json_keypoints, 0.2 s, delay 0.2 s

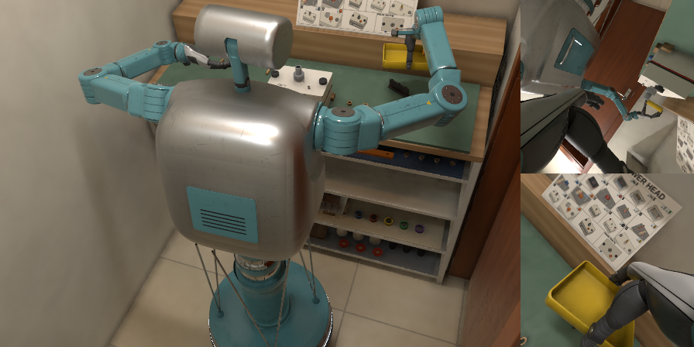R 645 -338 983, -1 8 -100, 99 14 1, 96, tips 14 -12 123, 21 105 125, 4 101 126. L 486 221 1049, 62 -75 21, 75 65 12, 96, tips 15 22 118, 21 -116 118, 4 -117 120. Base. Camera -766 -414 1984, 60 28 -74, 32 -94 -10
{"right": {"points": [645.2, -348.4, 1102.9, 587.1, -346.3, 983.0, 702.0, -330.0, 983.7], "thumb": [14.4, -11.9, 123.0], "index": [21.2, 104.7, 124.6], "middle": [3.9, 100.9, 125.6]}, "left": {"points": [411.7, 312.0, 1023.4, 529.7, 259.2, 1055.6, 442.8, 183.7, 1041.6], "thumb": [15.0, 22.4, 117.8], "index": [21.0, -116.2, 118.1], "middle": [4.0, -116.6, 119.7]}, "base": [0.0, 0.0, 0.000]}

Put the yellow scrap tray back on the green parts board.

{"right": {"points": [650.3, -400.9, 1081.2, 597.7, -395.5, 961.4, 702.3, -389.5, 961.5], "thumb": [15.3, 22.0, 128.0], "index": [20.2, 87.8, 128.7], "middle": [3.9, 87.6, 125.4]}, "left": {"points": [411.6, 312.1, 1023.4, 529.7, 259.3, 1055.6, 442.8, 183.8, 1041.6], "thumb": [14.6, 21.9, 117.7], "index": [21.4, -117.0, 118.1], "middle": [4.1, -117.4, 118.9]}}
